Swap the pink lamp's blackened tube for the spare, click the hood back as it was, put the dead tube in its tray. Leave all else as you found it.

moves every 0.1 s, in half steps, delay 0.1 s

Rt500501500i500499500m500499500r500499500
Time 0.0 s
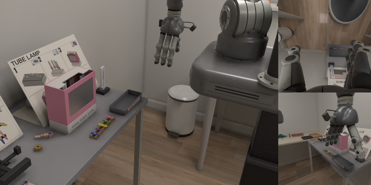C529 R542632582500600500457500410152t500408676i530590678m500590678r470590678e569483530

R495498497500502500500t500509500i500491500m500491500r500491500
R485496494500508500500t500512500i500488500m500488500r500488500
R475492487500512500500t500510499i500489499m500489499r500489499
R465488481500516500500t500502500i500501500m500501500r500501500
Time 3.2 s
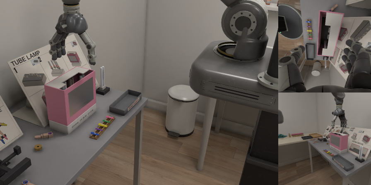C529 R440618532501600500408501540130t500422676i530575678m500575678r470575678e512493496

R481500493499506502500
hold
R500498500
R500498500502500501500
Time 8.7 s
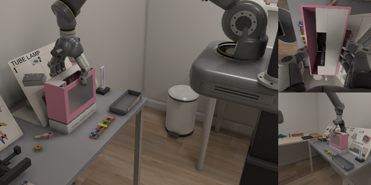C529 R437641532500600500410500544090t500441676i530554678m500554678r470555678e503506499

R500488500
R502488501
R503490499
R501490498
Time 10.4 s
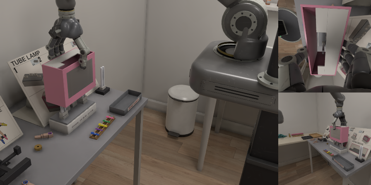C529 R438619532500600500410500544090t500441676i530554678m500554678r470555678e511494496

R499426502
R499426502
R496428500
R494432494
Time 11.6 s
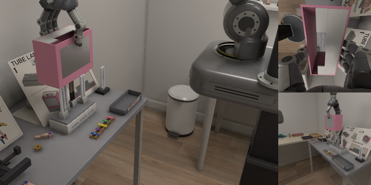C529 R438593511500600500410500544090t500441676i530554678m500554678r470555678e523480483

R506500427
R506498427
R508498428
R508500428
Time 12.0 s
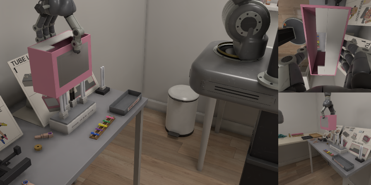C529 R440593494500600500410500544090t500441676i530554678m500554678r470555678e525478477

R505500429
R504504430
R502512438
R501522447
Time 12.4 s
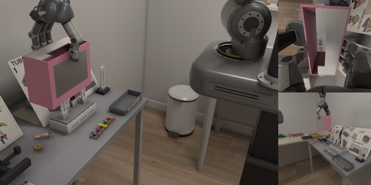C529 R441595479500600501410500544090t500441676i530554678m500554678r470555678e526477472

R503536460
R501550470
R501560479
R501566482
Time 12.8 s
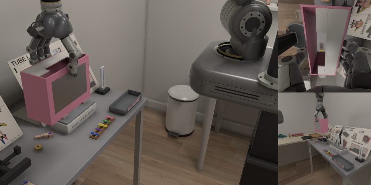C529 R441606472501600500410500544090t500441676i530554678m500554678r470555678e522480469

R501568482
R500568484
R502568489
R503568495e468530491
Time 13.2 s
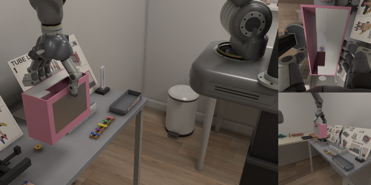C529 R441622468501600500410501544090t500441676i530554678m500554678r470555678e514487468

R501568498
R501568498
R502568501499500502500
R501566503
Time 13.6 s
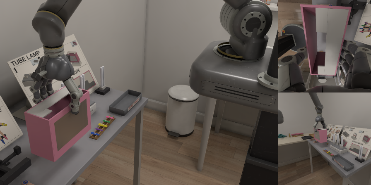C529 R441638468501600500410501544090t500441676i530554678m500554678r470555678e506495467

R499556502
R500546500
R500534500
R500526500
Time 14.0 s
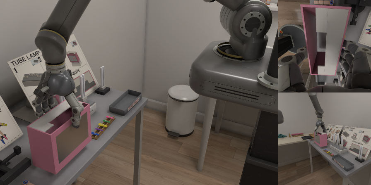C529 R441649468500600500410500544090t500441676i530554678m500554678r470555678e501502467

R500512500
R500502500
hold
hold
R500500500
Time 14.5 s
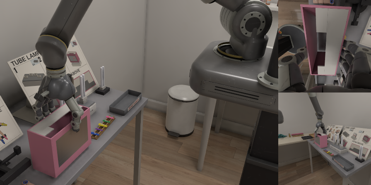C529 R441651468500600500410500544090t500441676i530554678m500554678r470555678e500503467

R500504500
R500506500
R500504500
R502502501
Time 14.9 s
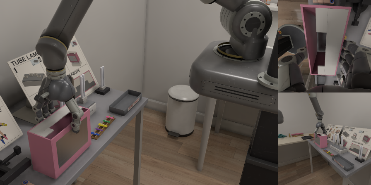C529 R441653468500600500410500544090t500441676i530554678m500554678r470555678e499504467

R502502501
R502504501
R500504500
R500502500
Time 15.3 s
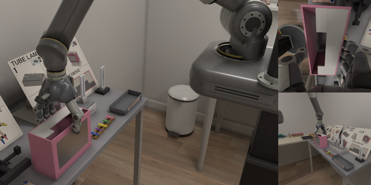C529 R441654468500600500410500544090t500441676i530554678m500554678r470555678e499505467

R500502500
R501502503
R501502503
R500502500
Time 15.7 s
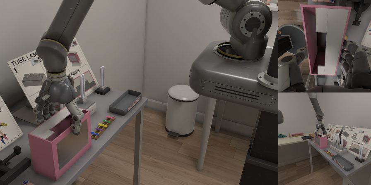C529 R441655468500600500410500544090t500441676i530554678m500554678r470555678e498505467

R500504500
R500504500
R500502500
R500498500
hold
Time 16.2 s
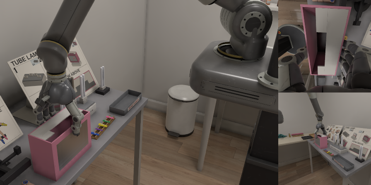C529 R441655468500600500410500544090t500441676i530554678m500554678r470555678e498506467

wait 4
R500500500t500512500i500493500m500493500r500493500
Rt500499500i500499500m500499500r500499500
Rt500499500i500502500m500502500r500502500
Rt500498500i500503500m500503500r500503500
Rt500497500i500504500m500504500r500504500
Rt500492500i500509500m500509500r500508500
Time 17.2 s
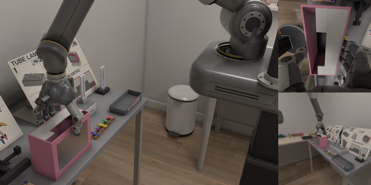C529 R441655468500600500410500544097t500438676i530557678m500557678r470558678e498506467

Rt500486500i500515500m500514500r500514500
Rt500490500i500512500
hold
hold
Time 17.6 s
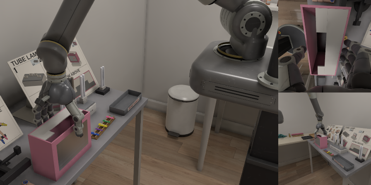C529 R441656468500600500410500544121t500427676i530571678m500570678r470571678e498506467

hold
hold
hold
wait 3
R502492501
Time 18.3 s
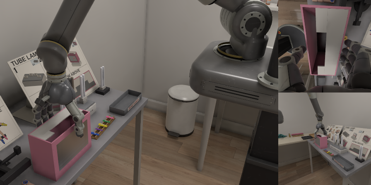C529 R441656468500600500410500544122t500426676i530571678m500571678r470571678e498506467

R502482501
R502470501
R500462500
R498452499
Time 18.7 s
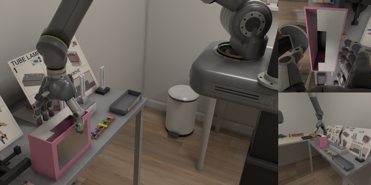C529 R441649468500600500410500544122t500426676i530571678m500571678r470571678e501502467

R498444499
R500440500
R500442500
R500450500
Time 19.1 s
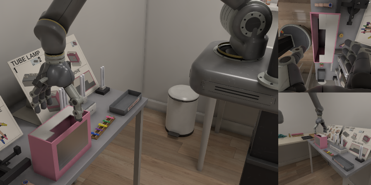C529 R441637468500600500410500544122t500426676i530571678m500571678r470571678e507494467

R500460500
R503470499
R503476499
R501488498
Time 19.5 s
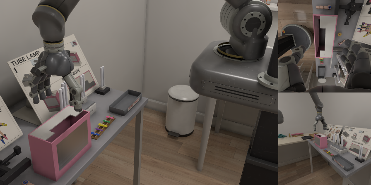C529 R441629468500600500410500544122t500426676i530571678m500571678r470571678e511490467

hold
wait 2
Ri500501500
Rt500497501i500509499m500503501r500509499
Rt500491501i500521496m500510501r500526495
